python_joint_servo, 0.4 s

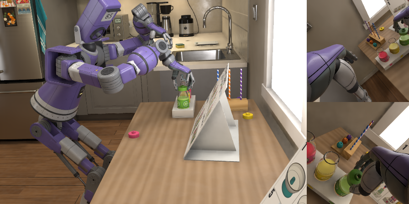R joints 115 31 -66 96 -123 83 -136, 616 -60 139, 1 0 -100, 97 26 1, 37, tips 14 17 124, 24 70 125, 4 69 124, -10 43 56. L joints 127 55 -43 125 84 -115 61, 434 210 296, 0 0 -100, -100 0 0, 96, tips 15 12 123, 21 -106 124, 4 -106 125, -13 -107 122. Torso joints 305. Base. Camera 953 -1632 548, -29 92 -28, 96 28 -6
right.servo_j([2.010, 0.539, -1.153, 1.681, -2.149, 1.456, -2.369])
right.gripper.move(0.037)
right.move_thumb(0.014, 0.017, 0.124)
right.move_index(0.024, 0.070, 0.125)
right.move_middle(0.004, 0.069, 0.124)
right.move_ring(-0.010, 0.043, 0.056)
left.servo_j([2.221, 0.967, -0.744, 2.183, 1.472, -2.012, 1.056])
left.gripper.move(0.096)
left.move_thumb(0.015, 0.012, 0.123)
left.move_index(0.021, -0.106, 0.124)
left.move_middle(0.004, -0.106, 0.125)
left.move_ring(-0.013, -0.107, 0.122)
torso.move(0.305)
base.move(0.000, 0.000, 0.000)

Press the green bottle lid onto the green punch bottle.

right.servo_j([2.011, 0.539, -1.154, 1.678, -2.148, 1.457, -2.370])
right.gripper.move(0.025)
right.move_thumb(0.014, 0.019, 0.124)
right.move_index(0.024, 0.069, 0.125)
right.move_ring(-0.010, 0.042, 0.056)
